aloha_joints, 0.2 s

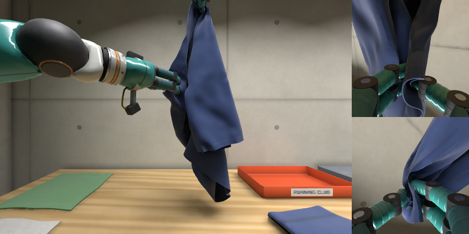R joints 125 59 -68 90 -116 66 105, 597 -80 658, 94 22 -26, -33 69 -64, 0, tips 0 -8 146, 12 8 148, -12 5 147. L joints 72 57 -52 119 19 -34 -26, 555 8 396, 74 -68 -5, 68 73 5, 0, tips 0 7 146, 12 -4 148, -12 -5 147. Torso joints 486. Base. Head 0 0. Camera 198 0 315, 100 0 0, 0 -100 0
[1.254, 1.002, -0.910, 2.076, 0.331, -0.600, -0.462, 0.00, 0.000, 0.007, 0.146, 0.012, -0.004, 0.148, -0.012, -0.005, 0.147, 2.183, 1.027, -1.192, 1.574, -2.027, 1.148, 1.832, 0.00, 0.000, -0.008, 0.146, 0.012, 0.008, 0.148, -0.012, 0.005, 0.147, 0.486, 0.000, 0.000, 0.000, 0.000, 0.001]

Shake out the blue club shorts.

[1.344, 1.071, -0.978, 2.051, 0.416, -0.543, -0.542, 0.00, 0.000, -0.025, 0.124, 0.012, 0.023, 0.131, -0.012, 0.020, 0.132, 2.155, 1.059, -1.184, 1.590, -2.001, 1.090, 1.736, 0.00, 0.000, 0.024, 0.124, 0.012, -0.018, 0.133, -0.012, -0.022, 0.132, 0.486, 0.000, 0.000, 0.000, 0.000, 0.004]
